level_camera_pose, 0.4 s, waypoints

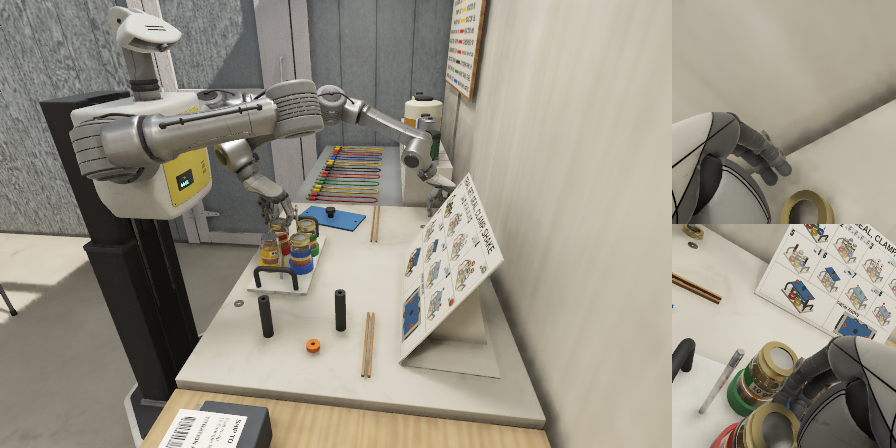R -183 470 939, 1 100 2, 91 1 -42, 43, tips 14 20 134, 26 80 135, 7 79 134, -11 47 60. L 353 539 1111, 0 100 0, -100 0 -4, 69, tips 12 -8 134, 25 -93 136, 7 -94 136, -11 -43 71. Base. Camera 583, -1 46 89, 100 2 0
R454618485501600502591501458043t500500500i500500500m500500500r500500500 L588635528500600500400500496069t500500500i500500500m500500500r500500500 B500500500

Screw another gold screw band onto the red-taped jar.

R454619485501600501523500403028t505544485i497478494m499480494r500499500 Lm500501500r500500499
